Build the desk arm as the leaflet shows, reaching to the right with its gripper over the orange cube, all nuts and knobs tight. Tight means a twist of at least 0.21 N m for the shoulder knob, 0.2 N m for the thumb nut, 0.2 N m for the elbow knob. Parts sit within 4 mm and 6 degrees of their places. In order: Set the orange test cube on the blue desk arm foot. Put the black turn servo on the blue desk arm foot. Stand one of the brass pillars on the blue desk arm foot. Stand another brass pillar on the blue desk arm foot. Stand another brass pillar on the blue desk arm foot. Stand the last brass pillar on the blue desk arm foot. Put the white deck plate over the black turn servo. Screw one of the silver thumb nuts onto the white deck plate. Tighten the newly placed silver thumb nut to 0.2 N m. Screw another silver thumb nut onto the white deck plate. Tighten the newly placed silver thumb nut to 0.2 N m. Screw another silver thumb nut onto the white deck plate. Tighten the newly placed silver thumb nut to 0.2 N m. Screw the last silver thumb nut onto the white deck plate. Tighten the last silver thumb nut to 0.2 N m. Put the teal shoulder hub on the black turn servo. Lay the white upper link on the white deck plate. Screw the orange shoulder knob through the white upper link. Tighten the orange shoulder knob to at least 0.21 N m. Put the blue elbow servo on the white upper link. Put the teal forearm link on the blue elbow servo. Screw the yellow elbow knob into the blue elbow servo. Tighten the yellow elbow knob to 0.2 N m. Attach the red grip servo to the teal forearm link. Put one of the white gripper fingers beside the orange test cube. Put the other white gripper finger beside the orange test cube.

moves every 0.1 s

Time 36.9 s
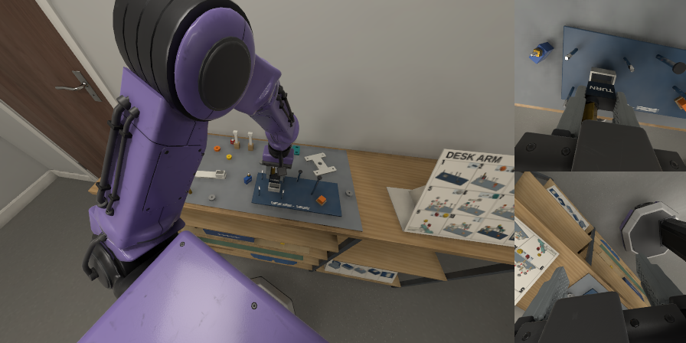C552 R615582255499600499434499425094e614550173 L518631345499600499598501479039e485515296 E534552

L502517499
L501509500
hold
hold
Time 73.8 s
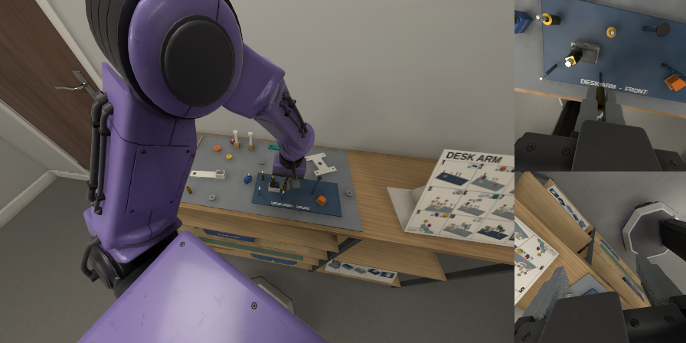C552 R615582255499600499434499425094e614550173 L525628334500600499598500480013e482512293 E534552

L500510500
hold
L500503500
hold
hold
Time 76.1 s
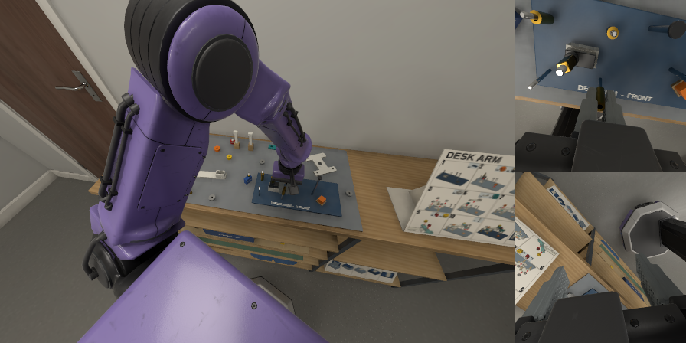C552 R615582255499600499434499425094e614550173 L525635334500600499598500480013e485515296 E534552

L500520500
L500525500
L500522501
L499517501
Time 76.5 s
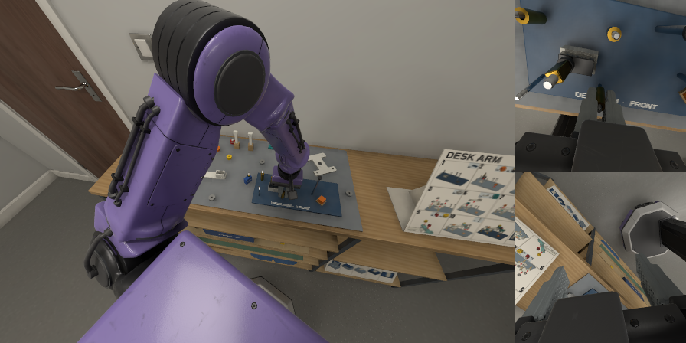C552 R615582255499600499434499425094e614550173 L525642334499600499598500480013e488519299 E534552

L499513500
hold
L500503500500500500514
L500502500500500500512
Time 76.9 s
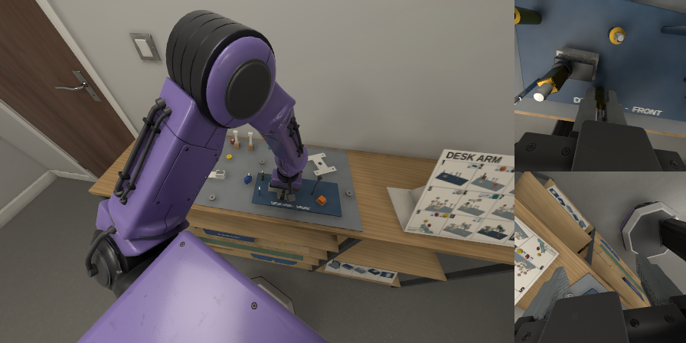C552 R615582255499600499434499425094e614550173 L525645334500600499598500480027e490520301 E534552

hold
hold
L500498500
L500487500
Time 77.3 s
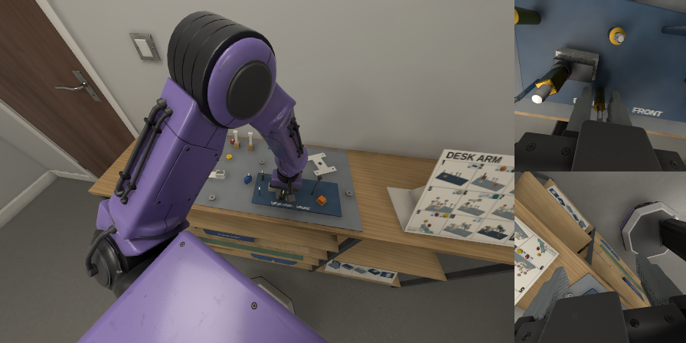C552 R615582255499600499434499425094e614550173 L525646334500600499598500480025e490520301 E534552

L500474500
L500462500
L499458499
L497456500
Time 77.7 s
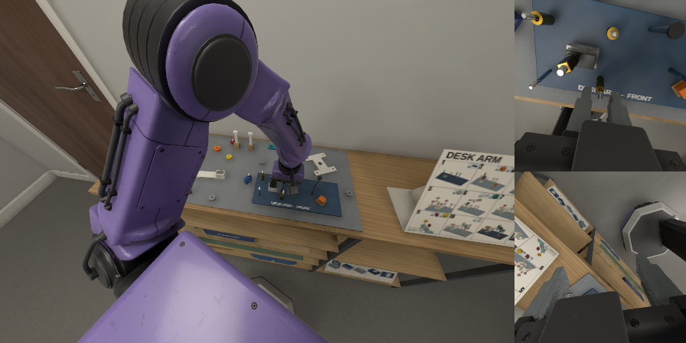C552 R615582255499600499434499425094e614550173 L525633334500600500598500480025e485515296 E534552

L491459501500500500505
L477466503
L460476504
L445489506
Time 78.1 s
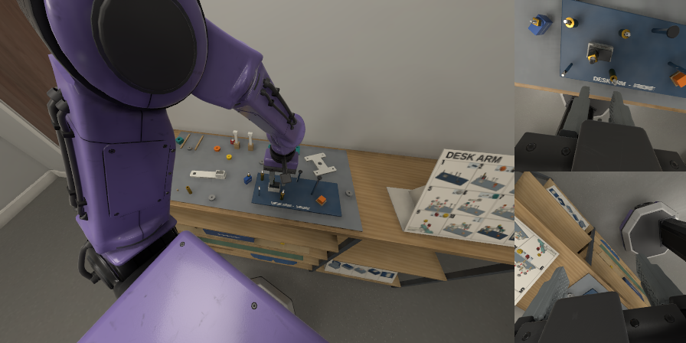C552 R615583255499600499434499425094e614550173 L516622335500600500598500480030e475508291 E534552

L436500506
L433508507
L432511507
L431511507
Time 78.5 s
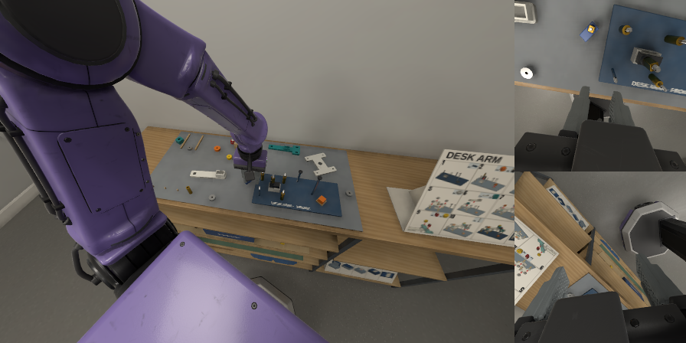C552 R615582255499600499434499425094e614550173 L493624338501600499598499480030e463505291 E534552

L431510506e473497503
L431510506500500501500e485498499
L431510506e492499499
L431510506e492501503
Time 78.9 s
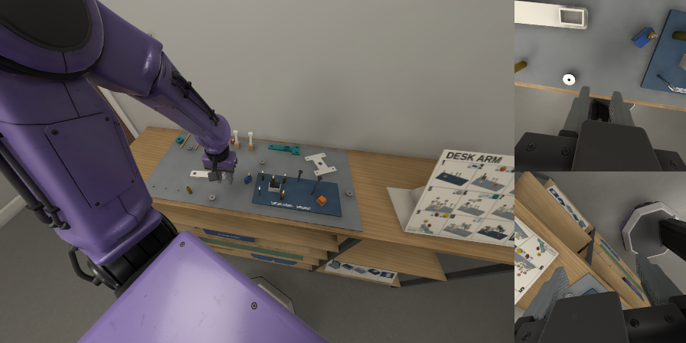C552 R615582255499600499434499425094e614550173 L470627340501600499598499479030e455504292 E534552

L431510507e485502508
L430510506e480503511
L430511506e478505513
L435512506e483507516
